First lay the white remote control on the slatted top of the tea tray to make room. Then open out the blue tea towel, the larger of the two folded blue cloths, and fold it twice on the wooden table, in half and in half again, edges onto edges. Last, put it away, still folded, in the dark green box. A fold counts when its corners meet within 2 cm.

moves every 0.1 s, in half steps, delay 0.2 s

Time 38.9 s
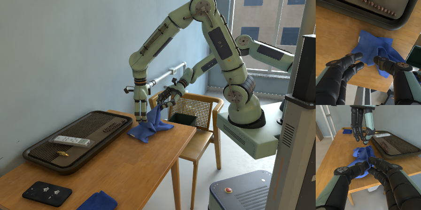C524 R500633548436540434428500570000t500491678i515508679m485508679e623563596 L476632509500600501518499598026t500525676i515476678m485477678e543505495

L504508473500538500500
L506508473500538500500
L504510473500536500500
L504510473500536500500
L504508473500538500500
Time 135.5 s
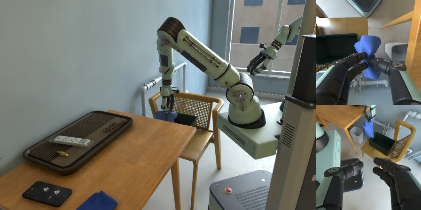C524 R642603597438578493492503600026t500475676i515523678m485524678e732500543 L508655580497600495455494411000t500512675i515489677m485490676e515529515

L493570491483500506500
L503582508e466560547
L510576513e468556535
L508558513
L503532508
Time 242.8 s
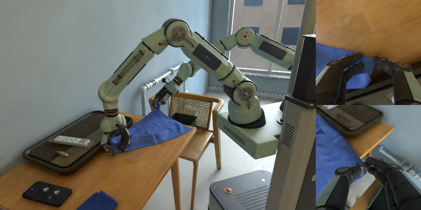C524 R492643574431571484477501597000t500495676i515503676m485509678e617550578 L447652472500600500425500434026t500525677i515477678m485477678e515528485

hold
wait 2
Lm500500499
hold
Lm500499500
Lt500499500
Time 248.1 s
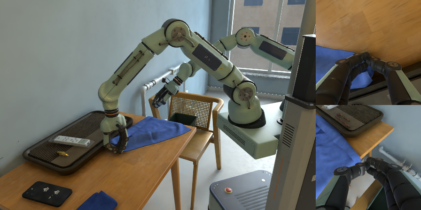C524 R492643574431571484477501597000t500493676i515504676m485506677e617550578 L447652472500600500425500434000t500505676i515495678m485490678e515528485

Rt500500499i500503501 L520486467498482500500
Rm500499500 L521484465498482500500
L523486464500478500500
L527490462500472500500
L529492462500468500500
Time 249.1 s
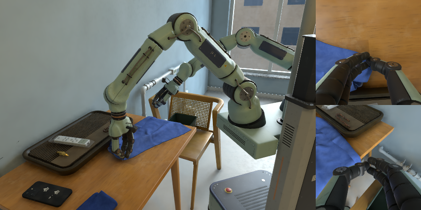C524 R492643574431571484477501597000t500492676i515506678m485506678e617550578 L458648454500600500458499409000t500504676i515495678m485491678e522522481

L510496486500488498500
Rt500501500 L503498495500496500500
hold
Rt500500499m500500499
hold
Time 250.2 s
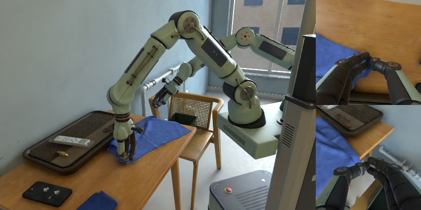C524 R492643574431571484477500597000t500493676i515506678m485506677e617550578 L462647450500600500470500405000t500504676i515495678m485491678e523521481

R529458460520462483500t500485500i500515500m500514500 L512508482
R533462449522458481500t500491500m500510500 L510508483500498500500
R538470440523458479500 L508506487500496500500
R543484431523456479500 L507504489500496500500
R548494425523456479500 L507504491500496500500
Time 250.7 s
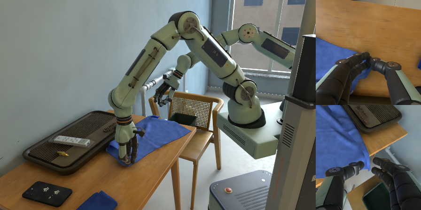C524 R499634564448582477448490585024t500476676i515523678m485522678e617542567 L464649446500600500471500404000t500504676i515495678m485491678e523522479

R550500422523456479500 L507504491500496500500
R549500418524458481500 L505504493500496500500
R551502418524458481500 L505502493500496500500
R552502420523456479500 L505502493500496500500
R550502420523456479500 L505502491500496500500
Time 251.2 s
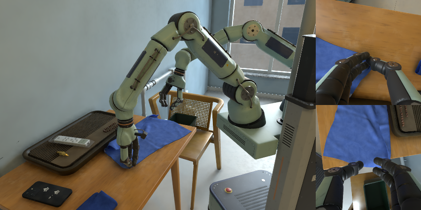C524 R511633546469593480421487560026t500475677i515524678m485524678e616538556 L465650444500600500474500403000t500504676i515495678m485491678e523522478

R550502420523458479500 L503504494500496500500
R550502420523458479500 L503504494500496500500
R546502427522460481500 L505504493500496500500
R536502442516470486500 L505502493500496500500
R525502462511480488500
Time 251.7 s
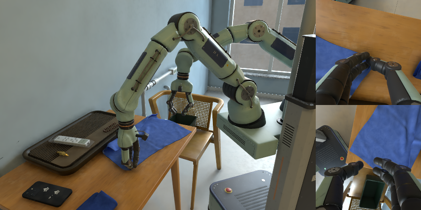C524 R524634526491599492403493524026t500475677i515524678m485524678e614536539 L466651442500600500477500403000t500504676i515495678m485491678e523522478

R514502482507490493500
R505502493 L500500500
hold
hold
hold
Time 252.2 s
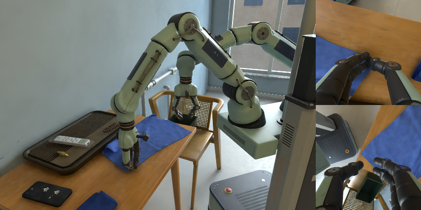C524 R530634517500600501400500507026t500475677i515524678m485524678e614537530 L467651441500600500479500402000t500504676i515495678m485491678e523523477

Lt500488494i500509496m500510496
Lt500500497i500499498m500500498
Lt500513500i500489500m500489500
Lt500520500i500489499m500484500
Lt500520501i500486500m500485501
Lt500512501i500488501m500492501
hold
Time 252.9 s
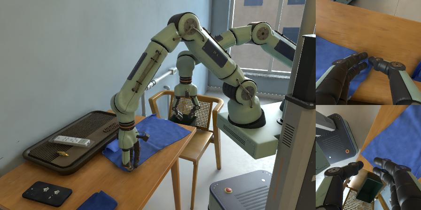C524 R530634517500600501400500508026t500475677i515524678m485524678e613537530 L467651441500600500479500402007t500515676i515487677m485483677e523523477

Lt500501500
hold
hold
L500478500
L500456500
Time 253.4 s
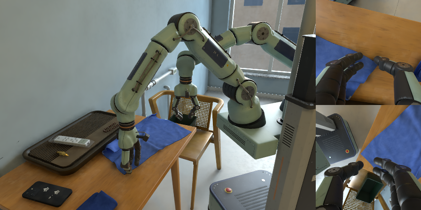C524 R530634517500600501400500508026t500475677i515524678m485524678e613537530 L467651441500600500479500402029t500526676i515476678m485475678e523523477

R500498500 L502444500
L502452502
L500472502
L500488500
L500498500
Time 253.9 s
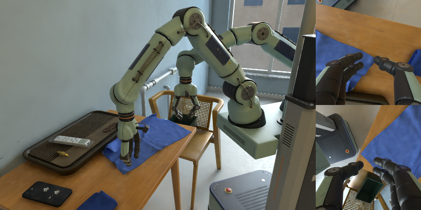C524 R530634517500600501400500508026t500475677i515524678m485524678e613537530 L467641441500600500479500402029t500526676i515476678m485475678e527518479

hold
hold
R499518494498494500500 L488510504500490500500
R498538488498490500500 L477522507500480500500
R498554484500488500500 L469532510500476500500
R498554484500488500500 L471532508500476500500
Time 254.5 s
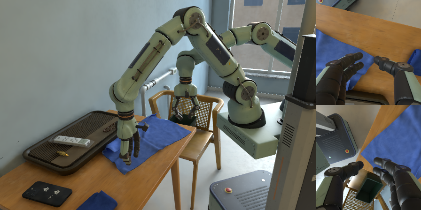C524 R530635517500600500400500506026t500475677i515524678m485524678e613538530 L466641441500600500482500402029t500526676i515476678m485475678e527518479

R500548488 L480530505500482500500
R499540496498496502500 L488528504
R502536498 L496526503
R502530500 L500524502
R500518500
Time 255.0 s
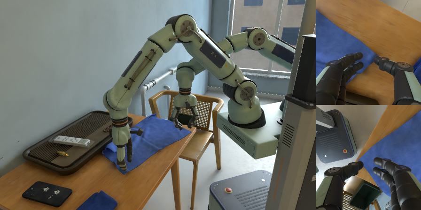C524 R529648514500600500400500498026t500475677i515524678m485524678e610544529 L460649443501600500498500400029t500526676i515476678m485475678e520525479

L500504500
hold
hold
hold
L500500500
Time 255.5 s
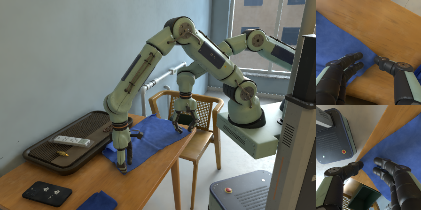C524 R529652514499600499400499498026t500475677i515524678m485524678e609545529 L460652443500600500498500400029t500526676i515476678m485475678e519526479

R502502500 L502502500
R502504500
R500504500 L500504500
hold
R500502500
Li500499500
hold
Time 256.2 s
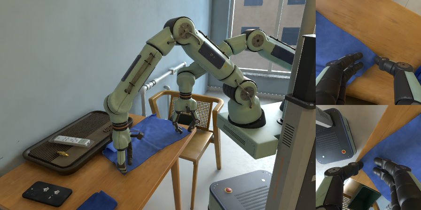C524 R529653514499600499400499498026t500475676i515523678m485524678e609545529 L460653443500600500498500400028t500526677i515476678m485476678e518526478

Lt500500501
Rt500502500i500499500m500499500 Lt500499500i500501500m500502499
Rt500505500i500496500m500496500 Lt500496500i500504500m500506500
Lt500495500m500505500
R500504500t500505500i500496500m500496500 Li500504500m500504500
Rt500505500i500496500m500496500 Lt500495500i500504500m500505500
R500502500t500505500i500496500m500496500 Lt500495500i500505500m500505500
Rt500505500i500496500m500496500 Lt500495500m500505500
Rt500504500i500496500m500495500 Lt500495500i500505500m500505500
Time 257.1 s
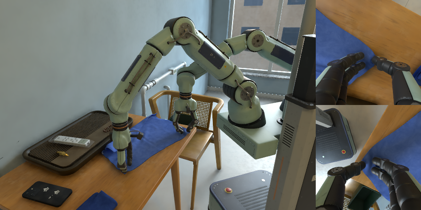C524 R529653514499600499400499498013t500483676i515518678m485518678e609545529 L460653443500600500498500400015t500519676i515481678m485482678e518526478

Rt500504500i500496500m500495500 Lt500495500i500505500m500505500
Rt500504500i500495500m500495500 Lt500495500i500505500m500506500
Rt500504500i500495500m500494500 Lt500495500i500505500m500506500
Rt500504500i500495500m500494499 Lt500495500i500506500m500507499
Rt500504500i500495500m500493499 Lt500495500i500506500m500507499
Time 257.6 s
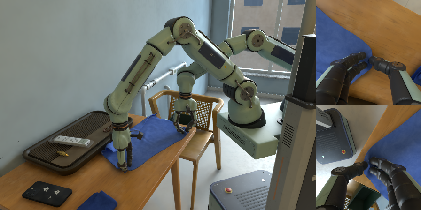C524 R529653514499600499400499498002t500489676i515513678m485514679e609545529 L460653444500600500498500400003t500512677i515487678m485487679e519526478

Rt500505500i500494500m500493499 Lt500495500i500506499m500507499
Rt500505500i500493499 Lt500495500i500507499m500507499
R502504502t500501499i500495499m500498499 Li500506499m500502499
R502504502t500508497i500492497m500492497 Lt500497498i500503499m500505498
Rt500513494i500488495m500488495 Lt500491495i500506497m500511496
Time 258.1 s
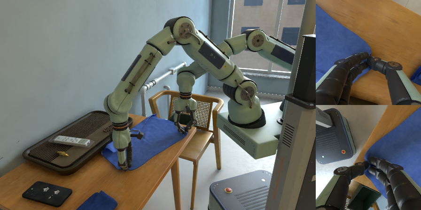C524 R529652514499600499400499498000t500491678i515511680m485512680e609545529 L460652444500600500498500400000t500506677i515494678m485490679e519526478

Rt500518492i500485493m500485494 L500502498t500486493i500510495m500515494
Rt500517492m500485494 Lt500485493i500511495m500515494
hold
Lt500488494
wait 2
L500480500
L500462500
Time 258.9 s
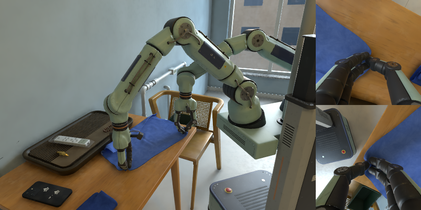C524 R529652514499600499400499498000t500492677i515510679m485511679e609545529 L460653443500600500498500400000t500503675i515495678m485496678e518526478

L500450500
L502456500
L500474500
hold
L500500502
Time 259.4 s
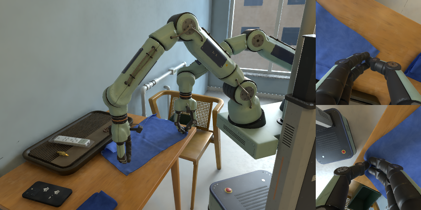C524 R529653514499600499400499498000t500492677i515510679m485511679e609545529 L460644443500600500498500400000t500503675i515495678m485495678e522522480

Lt500505501i500499500m500498500
hold
hold
Lm500499500
Lt500506501i500496501m500495501
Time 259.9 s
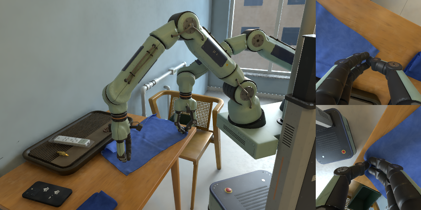C524 R529653514499600499400499498000t500492677i515510679m485511679e609545529 L460643443500600500498500400000t500505675i515494678m485495677e523522480

Lt500515501i500487501m500486501
Lt500516501i500487500m500487500
Lt500516500i500484500m500484500
Lt500510500
Lt500505500m500494500
Lm500498500
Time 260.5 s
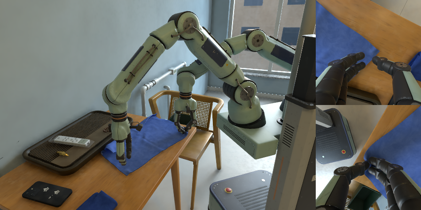C524 R529653514499600499400499498000t500492677i515510679m485511679e609545529 L460643443500600500498500400023t500524676i515479678m485478678e523522480

hold
hold
L510520497
L517540494
L518550496
L508540499
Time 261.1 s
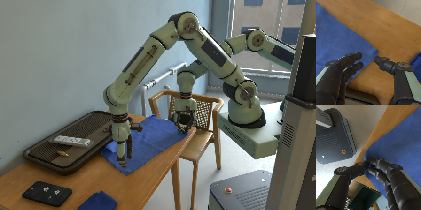C524 R529653514499600499400499498000t500492677i515510679m485511679e609545529 L462647443500600500498500400030t500527677i515474678m485475678e522523479

L502524502
L500508500
hold
hold
hold
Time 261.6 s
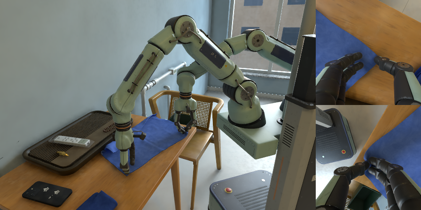C524 R529653514499600499400499498000t500492677i515510679m485511679e609545529 L463653442500600500498500400030t500527676i515474678m485475678e520525478

L500502500
L500504500
L500504500
hold
L500504500m500499500
hold
Li500501499
hold
Lt500501501i500501500
hold
Lt500497500i500502500m500503500
Lt500495500i500504500m500504500
L500506502t500495500i500504500m500504500
Lt500495500i500504500m500504500
Lt500495500i500504500m500504500
Lt500495500i500505500m500505500
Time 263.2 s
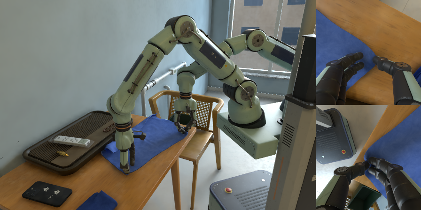C524 R529652514499600499400499498000t500492677i515510679m485511679e609545529 L463653442500600500498500400023t500522677i515477678m485477678e520525478

Lt500495500m500505500
Lt500495500i500505500m500505500
Lt500495500i500505500m500505500
L500504498t500495500i500505500m500505500
Lt500495500i500506500m500506500
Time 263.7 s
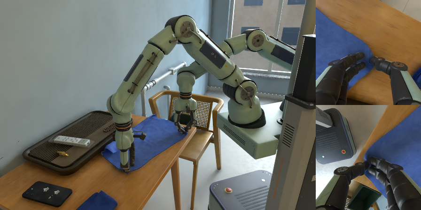C524 R529652514499600499400499498000t500492677i515510679m485511679e609545529 L463653443500600500498500400010t500514676i515482678m485482678e520525478

L500506498t500495500i500506499m500506499
Lt500495500i500507499m500506499
Lt500495500i500507499m500506499
Lt500496500i500501499
L500504498m500506500
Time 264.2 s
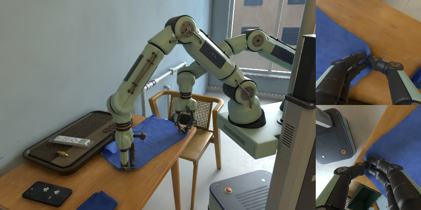C524 R529652514499600499400499498000t500492677i515510679m485511679e609545529 L463653443500600500498500400000t500508676i515486679m485487678e520525478

Lt500498499i500503499m500503499
Lt500493497i500508498m500508497
L500506498t500487493i500512496m500512494
Lt500486492i500512495m500513494
Lt500487493i500509496
hold
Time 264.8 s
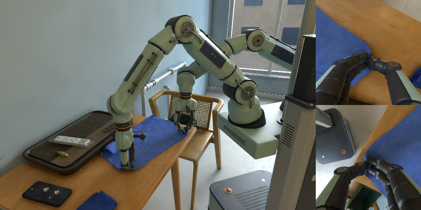C524 R529652514499600499400499498000t500492677i515510679m485511679e609545529 L463653443500600500498500400000t500504675i515494676m485487678e520525478

hold
Li500506498
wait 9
R502484500 L501486496
R504468499 L505468493
R504454499 L507454493
R504452499 L507450493
R500456498 L505454495
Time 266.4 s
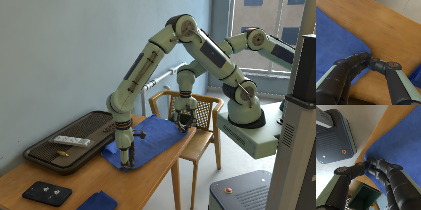C524 R529650514499600499400499498000t500492677i515510679m485511679e610544529 L463650442500600500498500400000t500503675i515494676m485488678e521524478

R500464498 L505462495
R502476500 L504476497
hold
L500500500
hold
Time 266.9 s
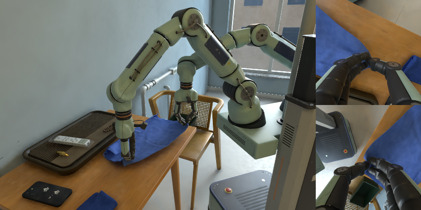C524 R530639513499600499400499498000t500492677i515510679m485511679e612539529 L465639441500600500498500400000t500503675i515494676m485487678e526519480

hold
hold
hold
hold
hold
hold
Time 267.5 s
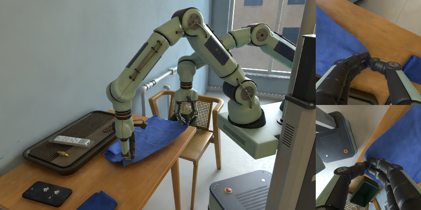C524 R530640513499600499400499498000t500492677i515510679m485511679e612539529 L465640441500600500498500400000t500503675i515494676m485487678e526519480

hold
hold
hold
hold
hold
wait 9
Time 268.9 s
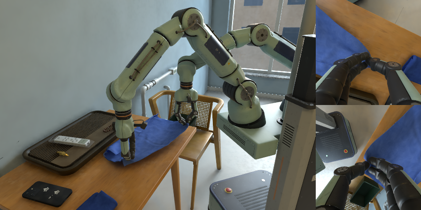C524 R530640513499600499400499498000t500492677i515510679m485511679e612539529 L465640441500600500498500400000t500503675i515494676m485487678e526519480

hold
hold
hold
hold
hold
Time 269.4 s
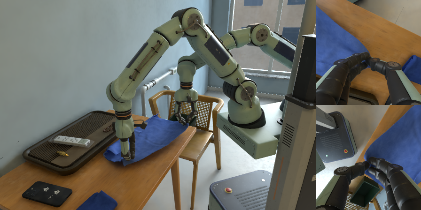C524 R530640513499600499400499498000t500492677i515510679m485511679e612539529 L465640441500600500498500400000t500503675i515494676m485487679e526519480

hold
hold
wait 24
R502480498494506501500 L507478493502488498500
R504458497488512504500 L514458486505476495500
R504442497485516506500 L520442481507466493500
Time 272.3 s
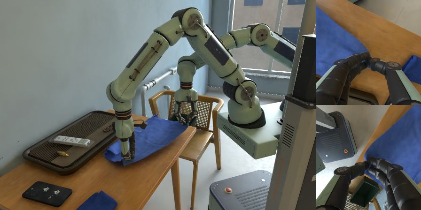C524 R530639513499600498400499499000t500492677i515510679m485511679e613538530 L465639440501600501501501400000t500503675i515494676m485487679e526519480

R505440495483516506500 L522440481507464493500
R505438493481518507500 L521440479507464491500
R507438493481518507500 L523438479509464491500
R507438495481518507500 L523438479509462491500
R505440493482516504500 L523440479509462491500
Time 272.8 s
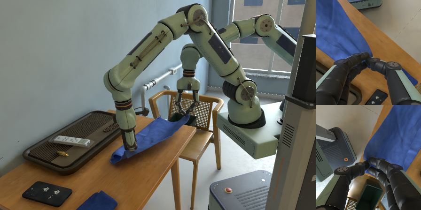C524 R531625512493599485401495513000t500492677i515510679m485511679e619530536 L470625436505600507529505404000t500503675i515494676m485487679e530516479

R505438493482516504500 L523440479509464491500
R509440493481518507500 L525440476509464491500
R509438493481518507500 L525442476509464493500
R511440492481516507500 L529444474509462493500
R511446490481516507500 L531446474509462491500
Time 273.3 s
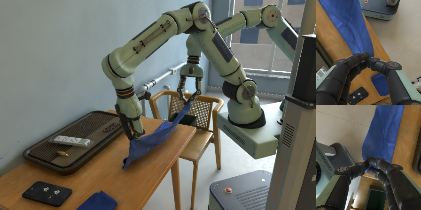C524 R532607509483594470405492531000t500492677i515510679m485511679e630519544 L477607430509598518562509422000t500503675i515494676m485487679e532515477

R513450490481518507500 L535448473509462491500
R513452490481518507500 L537448473509464491500
R515452490483516506500 L538448468509464491500
R515452490483516506500 L540452468509464491500
R516452488481518507500 L540454468509464491500
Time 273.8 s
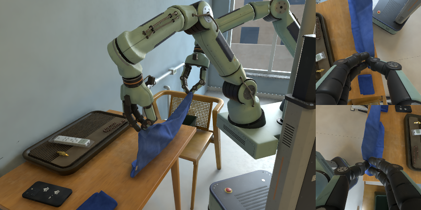C524 R535595507472587460411493545000t500493677i515509679m485511679e638513548 L485595424508596527583508445000t500503675i515494676m485487679e534515474

R516452488481518507500 L540454468509464491500
R517452490480518505500 L542452468507464491500
R516452488480516505500 L542452468507462493500
R516454488483516506500 L540454470509464493500
R515460490485514506500 L535460473509470493500
